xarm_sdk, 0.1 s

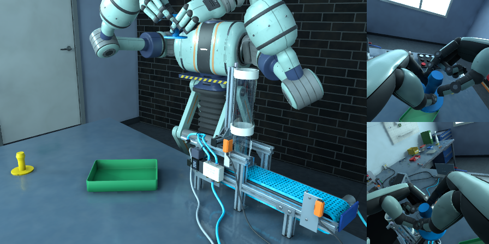R 496 156 474, -27 72 -64, 94 34 0, 13, tips 15 27 125, 15 67 125, 6 44 74, -10 40 66. L 496 164 444, 5 -75 -66, -100 -6 -1, 6, tips 16 -32 124, 16 -61 125, 7 -45 62, -11 -43 56. Camera 1216 749 467, -76 -58 -30, -62 79 2
right.set_servo_cartesian([495.8, 156.0, 473.6, -179.7, -50.1, 109.9])
right.set_gripper_position(119)
right.move_thumb(15.4, 26.8, 124.5)
right.move_index(15.5, 66.9, 125.5)
right.move_middle(5.9, 43.6, 74.1)
right.move_ring(-10.2, 40.1, 66.5)
left.set_servo_cartesian([495.9, 163.8, 443.7, -179.5, -48.8, -86.9])
left.set_gripper_position(55)
left.move_thumb(15.8, -31.7, 124.1)
left.move_index(15.9, -60.7, 125.4)
left.move_middle(6.6, -45.0, 62.3)
left.move_ring(-10.8, -42.9, 55.8)

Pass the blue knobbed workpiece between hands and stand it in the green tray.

right.set_servo_cartesian([496.1, 156.0, 473.8, -179.7, -50.1, 109.9])
right.set_gripper_position(62)
right.move_thumb(15.4, 31.0, 124.5)
right.move_index(15.4, 62.6, 125.4)
right.move_middle(5.8, 43.7, 74.2)
right.move_ring(-10.2, 40.1, 66.6)
left.set_servo_cartesian([495.9, 163.8, 443.5, -179.5, -48.8, -86.8])
left.set_gripper_position(0)
left.move_thumb(17.2, -42.8, 121.1)
left.move_index(17.1, -50.8, 122.2)
left.move_middle(6.5, -44.6, 62.5)
left.move_ring(-10.3, -42.5, 56.1)
